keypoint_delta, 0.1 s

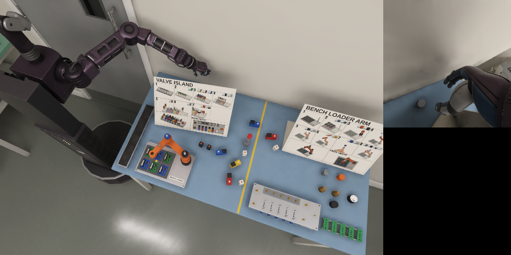R 18 1091 818, 5 100 -4, 98 -4 18, 43, tips 13 12 104, 20 67 105, 5 67 106, -9 34 55, -18 33 50. Base. Camera 2076, -3 91 41, 100 3 0

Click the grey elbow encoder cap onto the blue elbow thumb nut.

R500533500500500500500500500t500500500i500500500m500500500r500500500l500500500 B500500500
